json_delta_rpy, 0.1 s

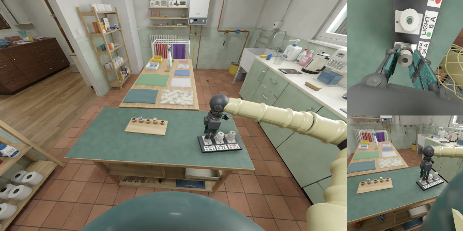R 582 -181 89, 0 0 -100, -100 4 0, 31. Camera 133 4 644, 73 5 -68, 6 -100 0

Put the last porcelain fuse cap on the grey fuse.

{"arm": {"rotation": {"roll": 0.0, "pitch": 0.0, "yaw": -0.2}, "grip": 0.41}}
